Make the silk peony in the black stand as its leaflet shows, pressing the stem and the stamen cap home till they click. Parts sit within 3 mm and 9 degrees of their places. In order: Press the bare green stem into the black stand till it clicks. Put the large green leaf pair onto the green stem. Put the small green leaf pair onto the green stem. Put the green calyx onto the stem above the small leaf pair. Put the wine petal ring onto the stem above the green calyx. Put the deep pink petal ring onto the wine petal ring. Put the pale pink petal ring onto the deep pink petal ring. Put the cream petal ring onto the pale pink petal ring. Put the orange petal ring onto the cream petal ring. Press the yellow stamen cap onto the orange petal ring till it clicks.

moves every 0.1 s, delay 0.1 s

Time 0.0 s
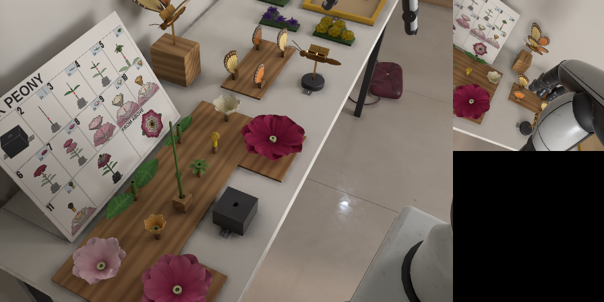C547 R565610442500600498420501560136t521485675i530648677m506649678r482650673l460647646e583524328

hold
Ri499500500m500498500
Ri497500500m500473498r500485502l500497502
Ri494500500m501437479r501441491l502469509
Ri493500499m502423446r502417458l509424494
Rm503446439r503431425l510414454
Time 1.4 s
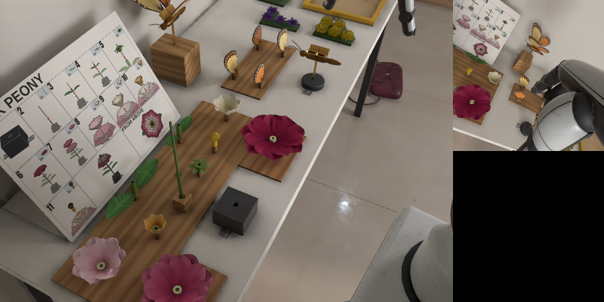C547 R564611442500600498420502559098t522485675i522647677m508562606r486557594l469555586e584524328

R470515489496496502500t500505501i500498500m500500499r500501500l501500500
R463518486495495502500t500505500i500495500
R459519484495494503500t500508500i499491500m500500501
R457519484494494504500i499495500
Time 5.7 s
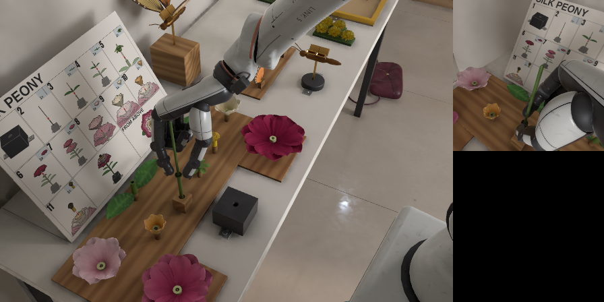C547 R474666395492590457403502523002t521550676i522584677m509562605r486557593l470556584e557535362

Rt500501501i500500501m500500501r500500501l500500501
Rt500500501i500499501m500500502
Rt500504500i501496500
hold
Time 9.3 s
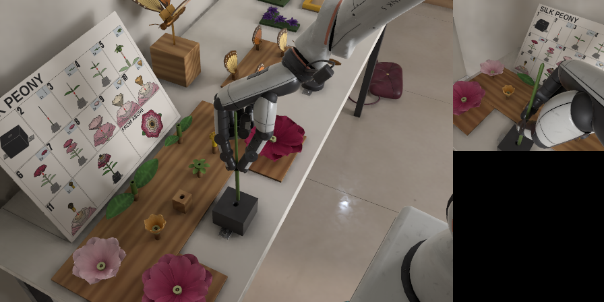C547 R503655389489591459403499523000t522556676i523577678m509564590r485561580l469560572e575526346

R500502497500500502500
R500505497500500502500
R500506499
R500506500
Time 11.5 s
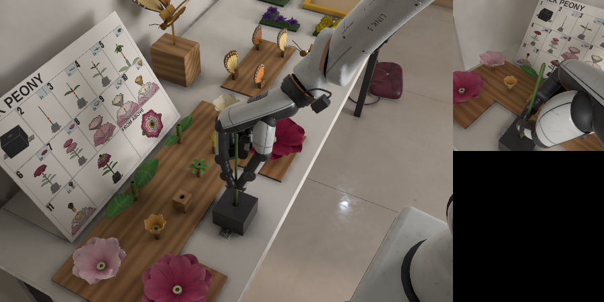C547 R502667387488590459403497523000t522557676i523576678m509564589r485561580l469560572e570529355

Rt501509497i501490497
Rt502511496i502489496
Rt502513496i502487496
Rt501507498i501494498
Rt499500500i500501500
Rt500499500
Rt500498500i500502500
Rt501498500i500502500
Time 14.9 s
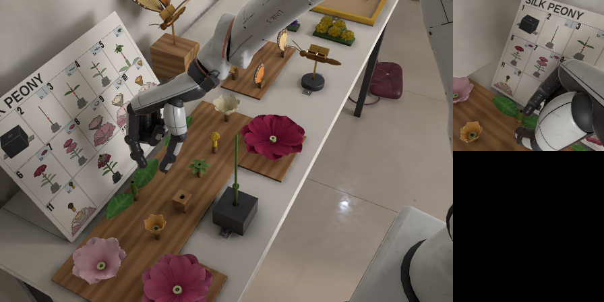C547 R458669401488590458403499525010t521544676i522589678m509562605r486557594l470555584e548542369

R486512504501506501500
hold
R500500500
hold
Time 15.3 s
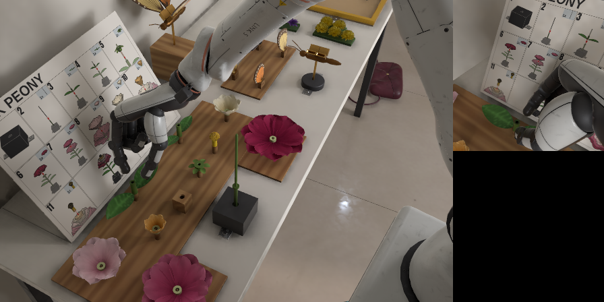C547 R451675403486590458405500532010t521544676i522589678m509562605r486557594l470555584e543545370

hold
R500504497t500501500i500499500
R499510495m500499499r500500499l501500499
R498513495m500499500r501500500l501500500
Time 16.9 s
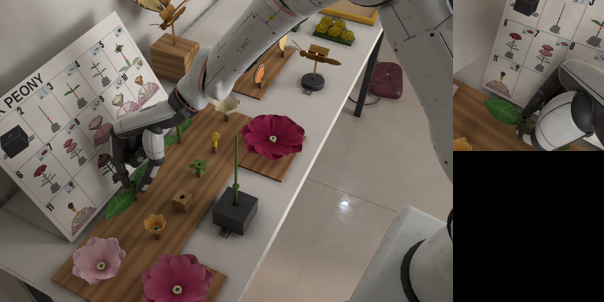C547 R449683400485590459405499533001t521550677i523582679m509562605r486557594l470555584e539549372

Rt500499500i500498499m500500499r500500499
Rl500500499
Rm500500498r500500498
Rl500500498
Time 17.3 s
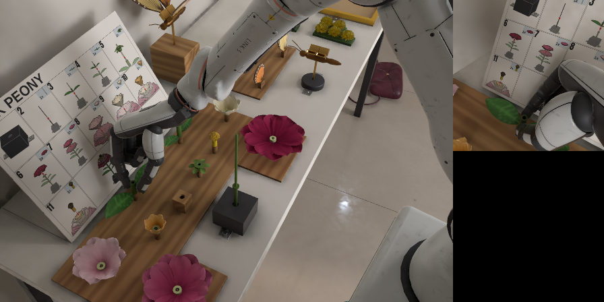C547 R449683400485590459405499533002t521549677i522582678m509562604r486557592l470555583e539549372

Rt500501500
hold
hold
Rm500500499
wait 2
R501490499
R501480499
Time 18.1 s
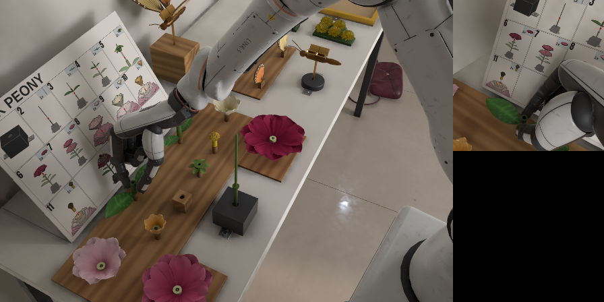C547 R449683400485590459405499533001t521550677i522582678m509562603r486557592l469555582e539549372

R502473499
R503470498
R506466498
R510460498
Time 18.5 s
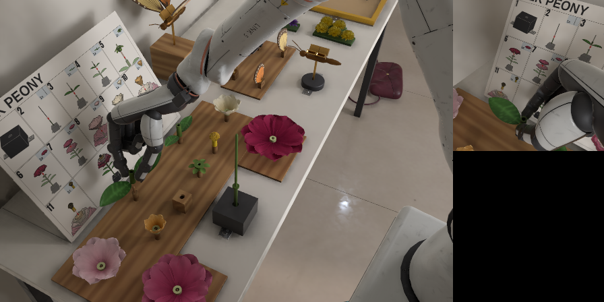C547 R450671399485590459406499533001t521549677i523581678m509562603r486557592l469555582e544544368

R515456497
R518452496
R518451496
R518451497
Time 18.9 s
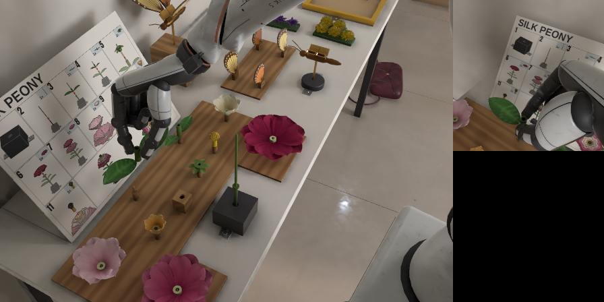C547 R456652398484590460406498533001t521549677i523581678m509562603r486557592l469555582e554534359

R522453498
R526456497
R530460495
R535464493
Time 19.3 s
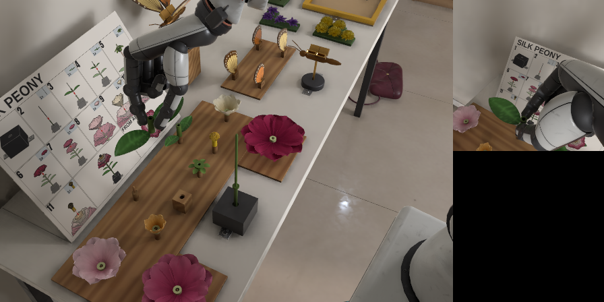C547 R468630396484590460406498533001t521549677i523581678m509562603r486557592l469555582e569526345

R542472492
R546481492
R550490491
R548498491
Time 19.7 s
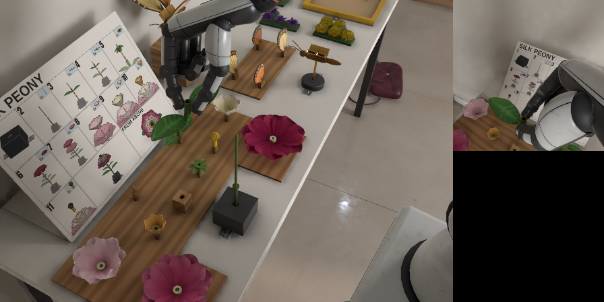C547 R487621393484590460406498534001t521549677i523581678m509562603r486557592l469555582e581524332

R542503491
R534507492
R523512495
R511514497
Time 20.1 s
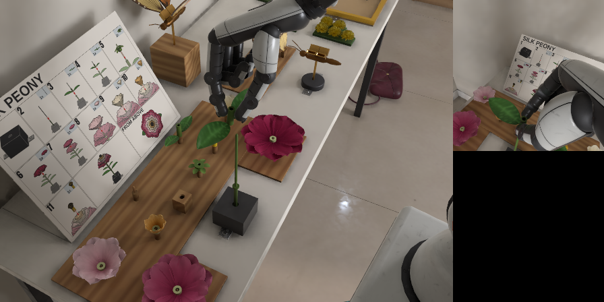C547 R502624389484590460406498533001t521549677i523581678m509562603r486557592l469555582e585524325

R503510499
R501504500
hold
hold
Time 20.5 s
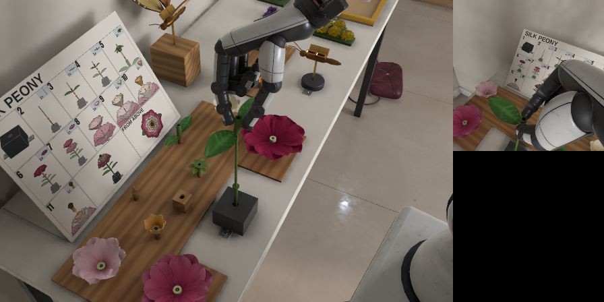C547 R503627389485590459405499533001t521549677i523581678m509562603r486557592l469555582e584524326

R499500500500497498500
R498500500499494497500
R498501500499492496500
R498501499499493496500
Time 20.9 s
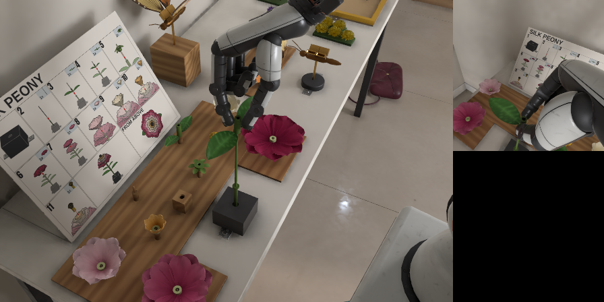C547 R502627389492590457403503525001t521549677i523581678m509562603r486557592l469555582e582524330

R499502499499496498500
R500503499
R501505499
R501508499
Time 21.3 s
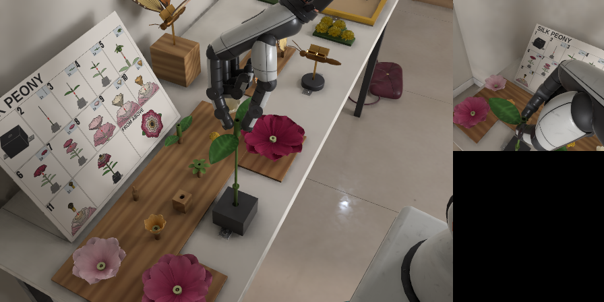C547 R502629388495590456403505522001t521549677i523581678m509562603r486557592l469555582e581524333

hold
hold
hold
R501507499
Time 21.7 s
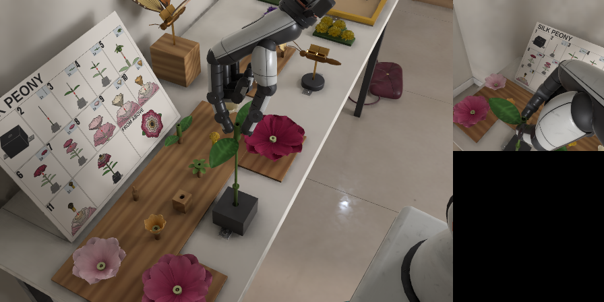C547 R502630388495590456403505522001t521549677i523581678m509562603r486557592l469555582e581524333

R501515499
R501522499
R501526500i500498500
R501529500
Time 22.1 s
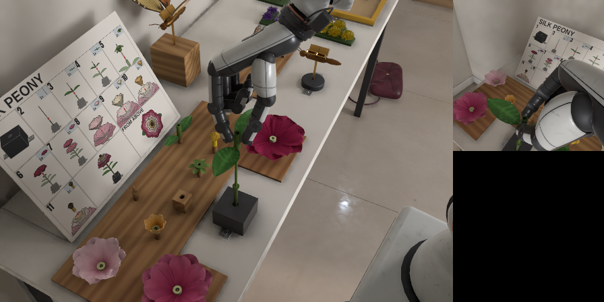C547 R502637388495590456403505522001t521549677i523581678m509562603r486557592l469555582e579524336

R501530501
R501529501
R501529501
R501529500
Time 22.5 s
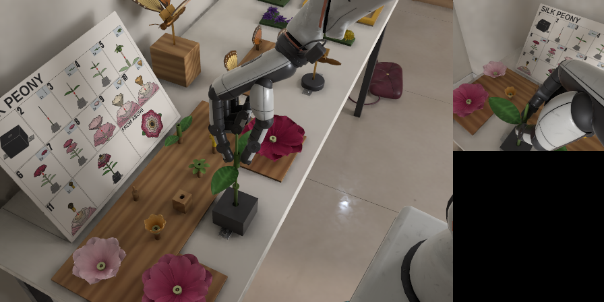C547 R502652389495590456402505521001t521549677i523581678m509562603r486557592l469555582e574526346

R501528500
R501524501
R500519501
R500510501
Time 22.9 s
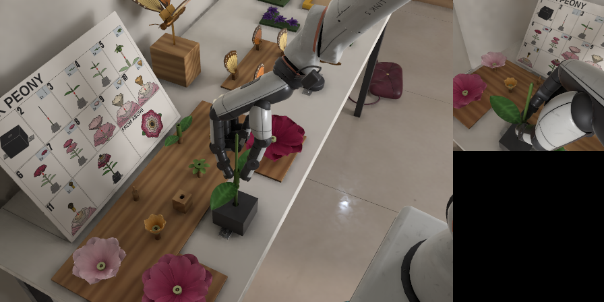C547 R502662389495590456403505522001t521549677i523581678m509562603r486557592l469555582e570528353

R501503500
hold
hold
R500499500500497500500
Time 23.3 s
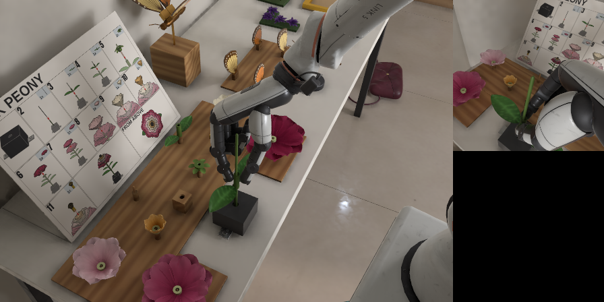C547 R502663389495590456403505522001t521549677i523581678m509562603r486557592l469555582e570528354

R499500499500494500500
R498500499500493500500
R498500498500493500500i500499500
Ri500499500
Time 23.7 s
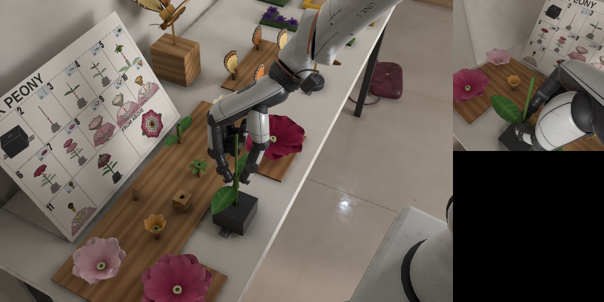C547 R502664389499590456401505514001t521549677i523581678m509562603r486557592l469555582e569529356

Rt500499500i500501500
Rt500499500i500502500
Rt500498500i500503500
Rt500497500i499503500
Rt500494500i499507500
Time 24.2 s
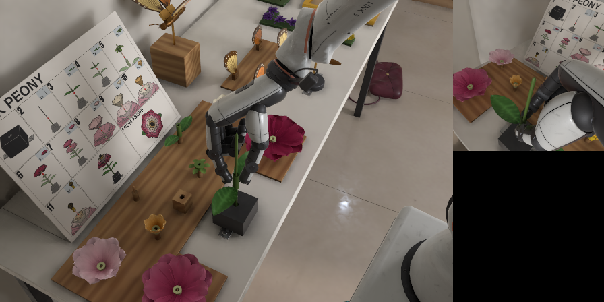C547 R502664389500590456401505511003t521548677i523582678m509562603r486557592l469555582e568530357

Rt500496500m500500502r500500501l500500501
R501499500500499500500t500498500r500500502l500500502
hold
Rm499500501l501500501
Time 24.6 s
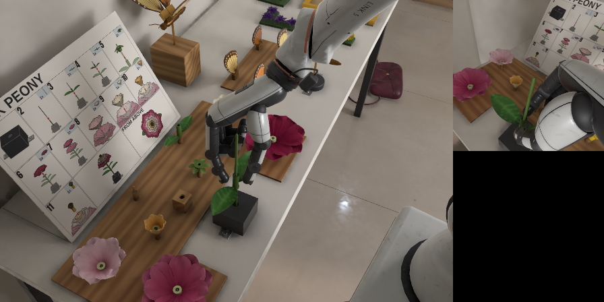C547 R502663389500590456401505511011t521543677i522588678m509562604r486557593l469555584e568530357

hold
hold
R500491503
R499483510t500501500
R498482523
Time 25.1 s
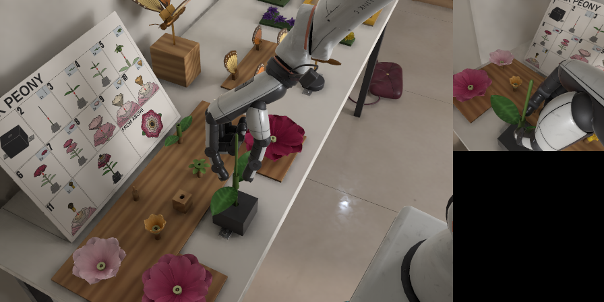C547 R501660391500590456401505511011t521543677i522589678m509562605r486557593l470555584e569529356

R496488535
R487499542
R477508543
R473512542
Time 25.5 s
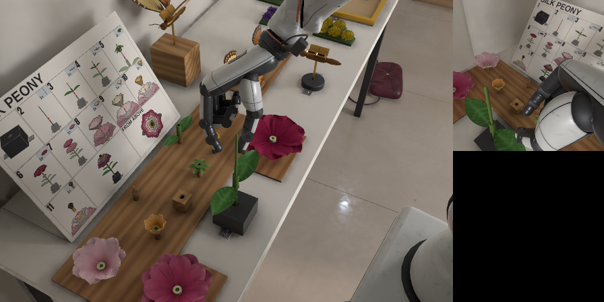C547 R498658405500590456401505511010t521544677i522589678m509562605r486557593l470555584e567532362

R472512542
R473511542
R474510541
R474511542502503501500
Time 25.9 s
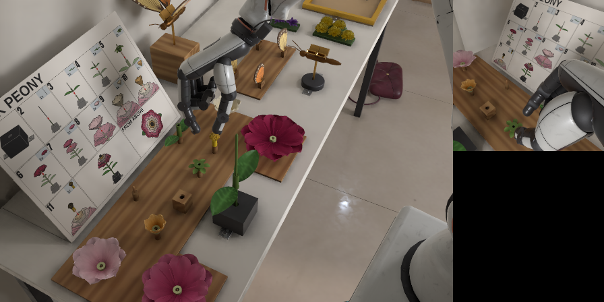C547 R486663424501589455401506510010t521544677i522589678m509562605r486557593l470555584e558543378

R474513541502505502500
R478517537502510503500
R483521530502514504500
R489518521503514505500
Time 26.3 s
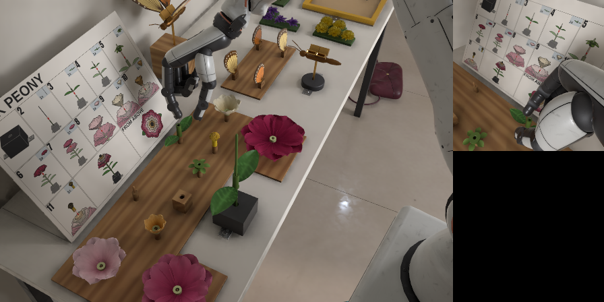C547 R474671442494589456403504522010t521544677i522589678m509562605r486557593l470555584e551558391

R493512512503512504500
R497506505
R499502500502503501500
hold
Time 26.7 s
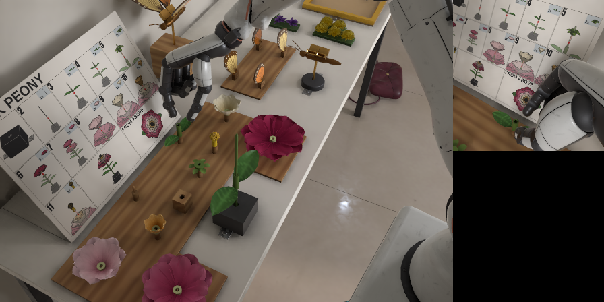C547 R472675446486590458405501532010t521544677i522589678m509562605r486557593l470555584e552559392

hold
hold
hold
R500499498
hold
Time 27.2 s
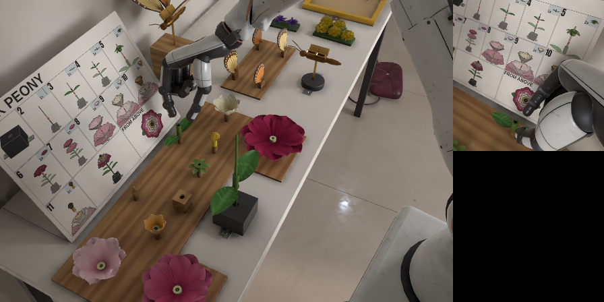C547 R472675446486590459406500533010t521544677i522589678m509562605r486557593l470555584e552558391

hold
R500499499
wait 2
R499504498t500501500i500499500
R497508496
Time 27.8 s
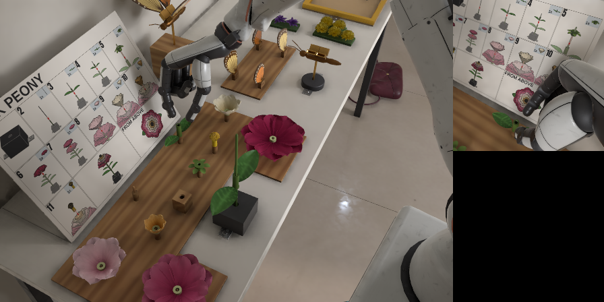C547 R472675446486590459406500533010t521544677i522589678m509562605r486557593l470555584e552558391

R497511494t500501500
R498511494t500502500i500498500
R498511495i500499500
R498510495
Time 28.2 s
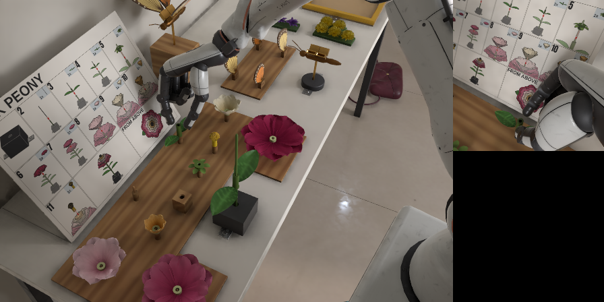C547 R470680444486590459406500533008t521546677i522587678m508562605r486557593l470555584e550560392

R500507496
hold
hold
R500498499t500503500i500496500
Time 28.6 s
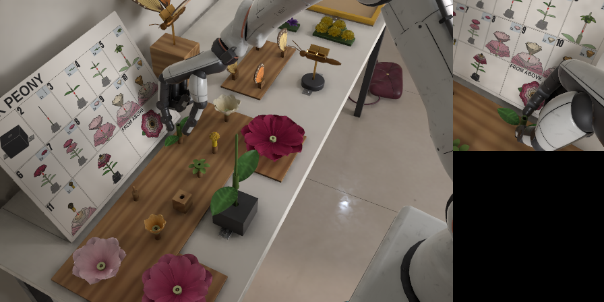C547 R470683443486590459406500533007t521547677i522587678m508562605r486557593l470555584e549561392

Rt500505500i500494500
Rt500505500i500494500
Rt500500499i501494500
hold
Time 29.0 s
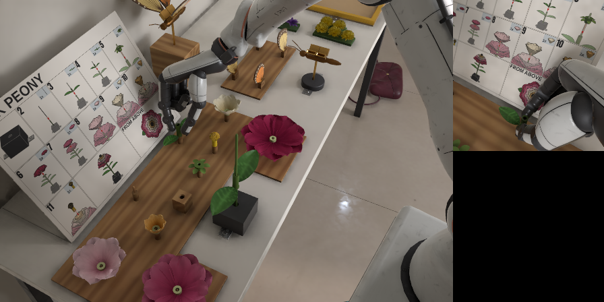C547 R470683442486590459406500533001t521549677i522582679m508562605r486557593l470555584e549561392

Rt500503499i500498499m500500499r500500499
Rl500500499
Rm500500498r500500498
Rl500500498
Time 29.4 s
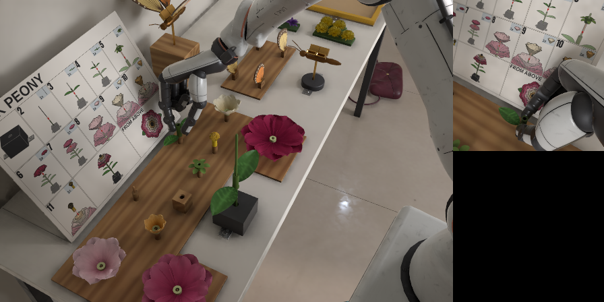C547 R470683442486590459406500533001t521549677i523580678m508562605r486557593l470555584e549561392

hold
hold
R500490499
R501480499
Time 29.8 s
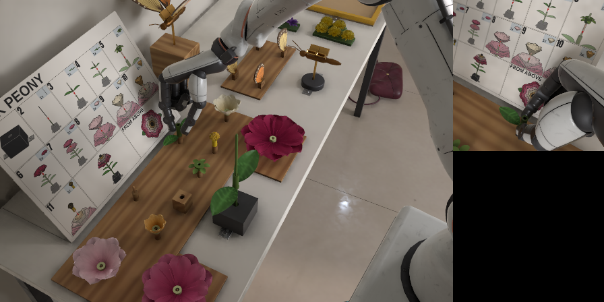C547 R470682442486590459406500533001t521550677i523581678m508562603r486557591l470555582e549560391

R502472496
R504469493
R506462489
R509458486
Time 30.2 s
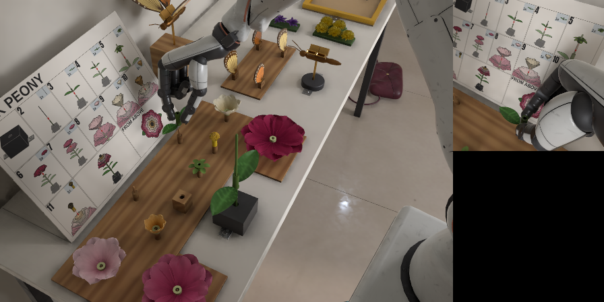C547 R471671441485590460406500533000t521550677i523581678m508562603r486557591l470555582e552554387

R512455483
R513456481499499500500
R512454479
R512452477
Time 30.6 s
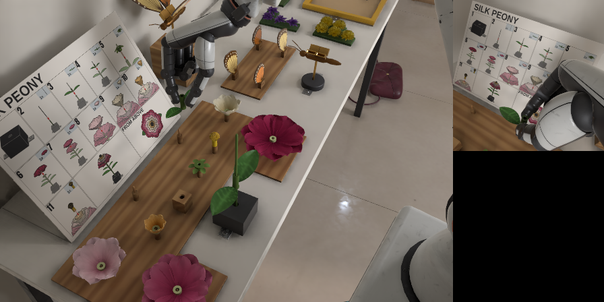C547 R476649432485590460406499533000t521550677i523581678m508562603r486557591l470555582e560539373

R513452474
R515453472
R518458468
R521465465
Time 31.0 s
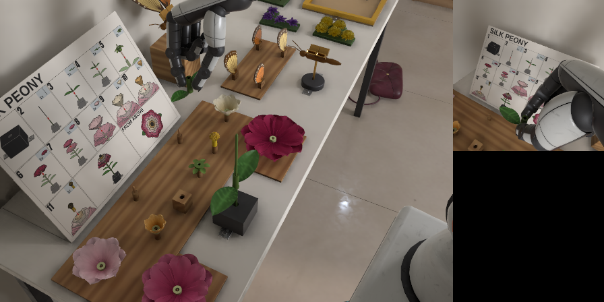C547 R482630420485591460406499533000t521550677i523581678m508562603r486557591l470555582e568530357

R524473462
R525481460
R526490458
R526497459
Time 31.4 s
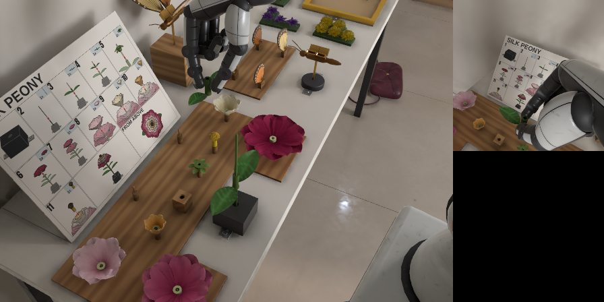C547 R492621403484591460406498533000t521550677i523581678m508562603r486557591l470555582e578524338

R525502462
R522505468
R514511479
R507514488
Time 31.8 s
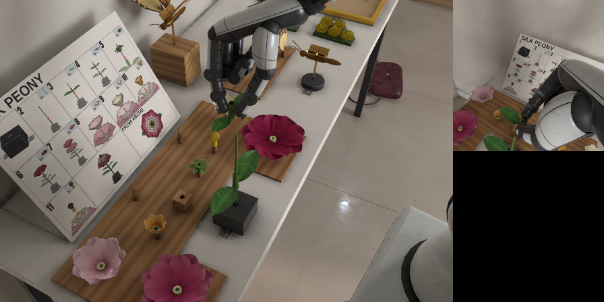C547 R501623390484590460406498533000t521550677i523581678m508562603r486557591l470555582e584524326

R502510496
R501504498499499499500
hold
hold
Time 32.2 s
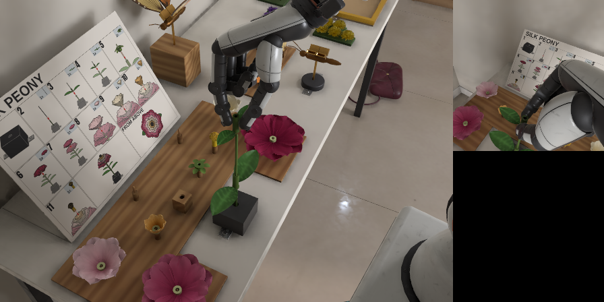C547 R502626388486590459405500532000t521550677i523581678m508562603r486557591l470555582e585524326

hold
hold
R501499501
R501500501
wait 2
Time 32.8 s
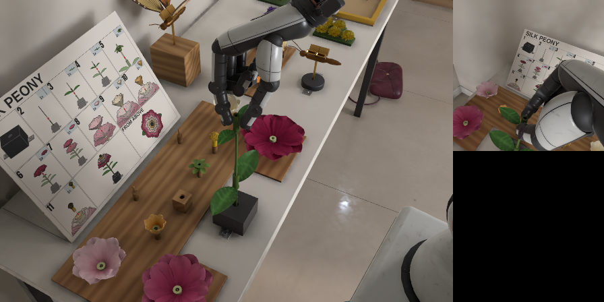C547 R502626388486590459405500532000t521550677i523581678m508562603r486557591l470555582e585524326

hold
R501500500500499500500
R501501500501497501500
R500501500501495502500
R500502500500496502500
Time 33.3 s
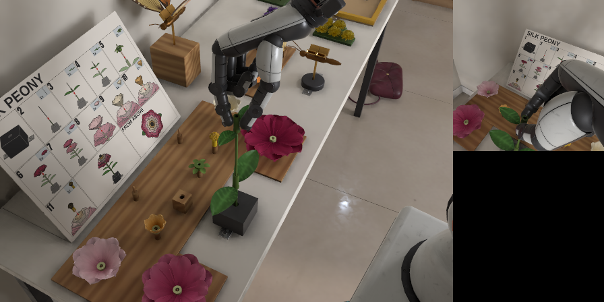C547 R502627388486590459404499529000t521550677i523581678m508562603r486557591l470555582e584524327

R501503500500498501500
R501505500500499500500
R500507500
R500508500
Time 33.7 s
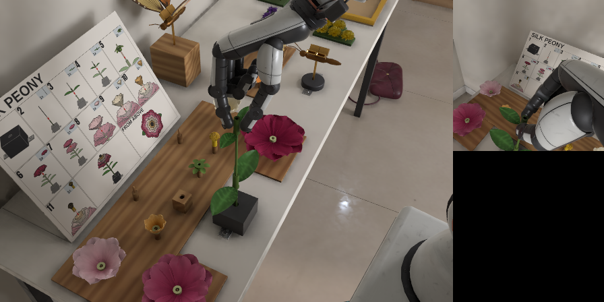C547 R502628388487590459404498526000t521550677i523581678m508562603r486557591l470555582e583524329

R500505500
hold
hold
R501507499
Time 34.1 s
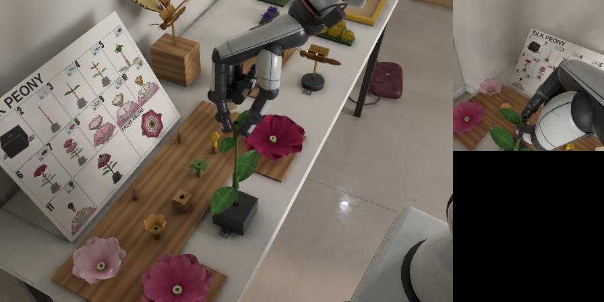C547 R502630389487590459403498526000t521550677i523581678m508562603r486557591l470555582e582524330

R501515499
R501521499
R500523500
R500525500
